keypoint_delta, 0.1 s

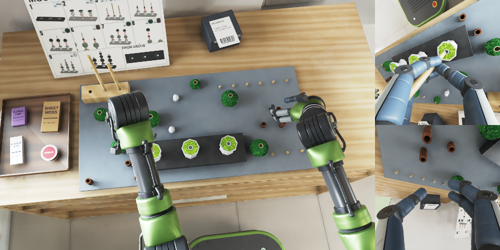R 284 943 391, -35 82 45, -79 0 -61, 36, tips 0 -27 145, 12 25 147, -12 25 147. L -123 907 265, 32 94 -14, -86 35 37, 0, tips 0 4 142, 12 -2 145, -12 -2 144. Camera 1082, -1 94 33, 100 1 0

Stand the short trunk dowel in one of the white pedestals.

R480492459466475514480475516t500503499i500497499m500496499 L500500499500499501500499501t500496498i500503499m500503499
